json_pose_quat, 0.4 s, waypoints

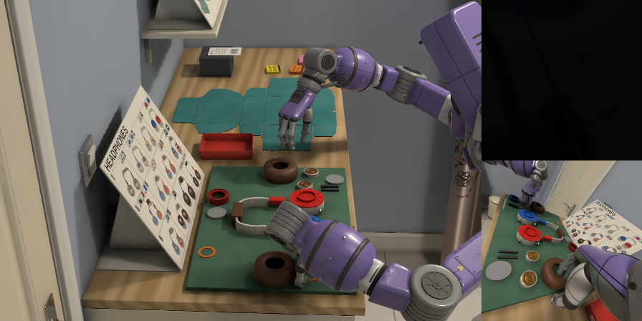R 545 -258 88, 3 3 -100, 63 77 4, 38, tips 15 20 124, 24 73 125, 6 73 126, -10 41 66. L 513 212 9, 7 -3 -100, 43 90 0, 21, tips 16 -21 107, 17 -70 108, 6 -44 72, -10 -41 64. Base. Camera 537 1467 988, 8 -87 -48, -100 -8 -3
{"right": {"position": [0.545, -0.258, 0.088], "rotation": [0.006, 0.337, 0.941, 0.020], "gripper": 0.038, "thumb": [0.015, 0.020, 0.124], "index": [0.024, 0.073, 0.125], "middle": [0.006, 0.073, 0.126], "ring": [-0.010, 0.041, 0.066]}, "left": {"position": [0.513, 0.212, 0.009], "rotation": [0.038, 0.220, 0.975, -0.008], "gripper": 0.021, "thumb": [0.016, -0.021, 0.107], "index": [0.017, -0.070, 0.108], "middle": [0.006, -0.044, 0.072], "ring": [-0.010, -0.041, 0.064]}, "base": [0.000, 0.000, 0.000]}

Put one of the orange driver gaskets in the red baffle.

{"right": {"position": [0.546, -0.258, 0.088], "gripper": 0.037, "index": [0.024, 0.072, 0.125]}, "left": {"position": [0.513, 0.212, 0.016], "rotation": [0.037, 0.216, 0.976, -0.007], "gripper": 0.006, "thumb": [0.016, -0.024, 0.106], "index": [0.017, -0.065, 0.107], "middle": [0.006, -0.044, 0.068], "ring": [-0.010, -0.041, 0.060]}}
